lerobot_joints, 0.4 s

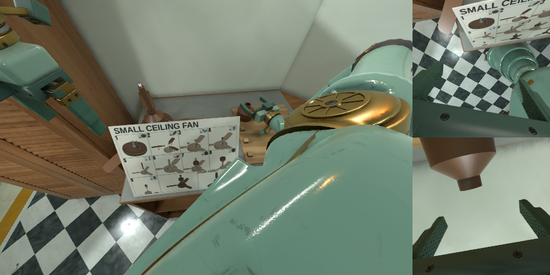R joints 55 95 -123 106 -42 -85 7, 318 -601 938, 93 -36 -12, 36 93 0, 110. L joints 121 12 -89 92 154 -116 58, 404 -4 1208, 0 0 -100, -89 -46 0, 110. Torso joints 368. Base. Head -46 54. Camera 106 -52 1394, 41 -42 -81, -72 -70 0
{"right_j1.pos": 55.4, "right_j2.pos": 95.4, "right_j3.pos": -123.2, "right_j4.pos": 106.0, "right_j5.pos": -41.5, "right_j6.pos": -85.0, "right_j7.pos": 6.9, "right_grip.pos": 100, "left_j1.pos": 120.6, "left_j2.pos": 11.6, "left_j3.pos": -89.1, "left_j4.pos": 92.3, "left_j5.pos": 153.6, "left_j6.pos": -116.3, "left_j7.pos": 57.8, "left_grip.pos": 100, "t1.pos": 368.0, "forward.pos": 0.0, "left.pos": 0.0, "turn_left.pos": 0.0, "pan.pos": -45.8, "tilt.pos": 54.5}

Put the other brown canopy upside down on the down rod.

{"right_j1.pos": 53.4, "right_j2.pos": 87.8, "right_j3.pos": -125.7, "right_j4.pos": 97.6, "right_j5.pos": -36.1, "right_j6.pos": -91.3, "right_j7.pos": 13.6, "right_grip.pos": 100, "left_j1.pos": 120.7, "left_j2.pos": 11.6, "left_j3.pos": -89.1, "left_j4.pos": 92.3, "left_j5.pos": 153.7, "left_j6.pos": -116.4, "left_j7.pos": 57.9, "left_grip.pos": 100, "t1.pos": 368.1, "forward.pos": 0.0, "left.pos": 0.0, "turn_left.pos": 0.0, "pan.pos": -45.8, "tilt.pos": 54.4}
